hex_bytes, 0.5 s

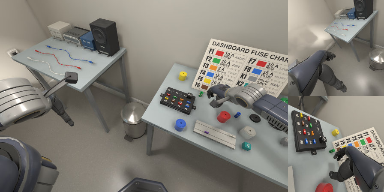R 365 540 410, 22 97 11, -23 -6 97, 45, tips 15 17 124, 23 77 125, 6 77 125, -10 40 66, -21 39 59. L -286 392 246, 7 100 7, 71 0 -71, 96, tips 15 12 123, 21 -106 124, 4 -106 125, -13 -107 122, -28 -104 102. Base. Camera 625, 0 77 63, 100 0 0

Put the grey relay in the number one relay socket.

64F6428568EF822C7D87B800800800800800800800800800800800800800800800800800800800800800000800800800800800800800800800800800800800800800800800800
